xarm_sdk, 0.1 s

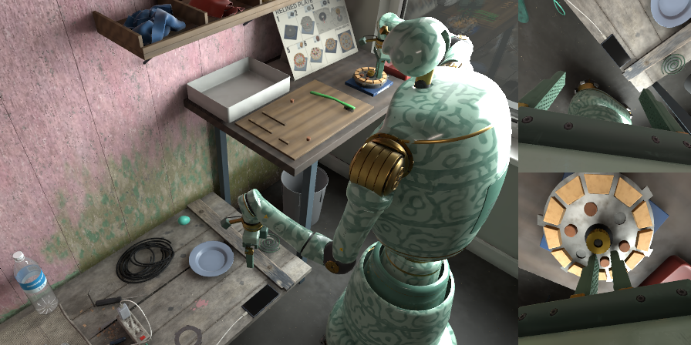R 452 -596 872, -1 0 -100, 59 -80 0, 19. L 422 292 630, 0 0 -100, 47 -88 0, 110. Base. Camera -139 991 1746, 46 -60 -66, -80 -61 0
right.set_servo_cartesian([451.7, -596.2, 872.1, -180.0, 0.5, 36.4])
right.set_gripper_position(145)
left.set_servo_cartesian([421.6, 291.9, 630.3, -179.9, 0.1, 28.0])
left.set_gripper_position(850)
base.move(0.0, 0.0, 0.0)

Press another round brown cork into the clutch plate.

right.set_servo_cartesian([451.5, -595.5, 873.5, -180.1, 0.5, 36.4])
left.set_servo_cartesian([421.7, 291.9, 630.2, -179.9, 0.1, 28.0])
